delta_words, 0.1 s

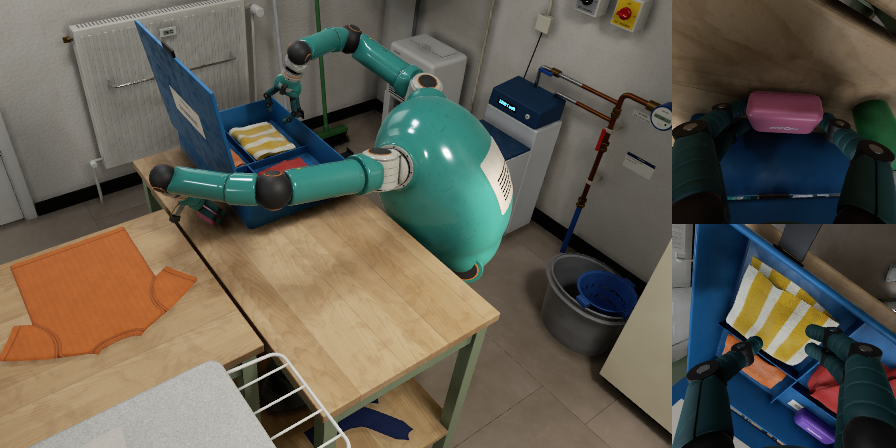R -147 993 1738, -29 95 11, 89 31 -35, 47, tips 0 -33 146, 12 31 147, -12 31 147. L -318 1099 1346, 35 82 45, -79 0 61, 76, tips 0 48 145, 12 -45 147, -12 -45 147. Base. Camera 1925, 3 64 77, 100 -4 0

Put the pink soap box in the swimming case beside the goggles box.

R open 1t500500500m500500500 L right 0 close 11t500493500i500507500m500507500 B500500500
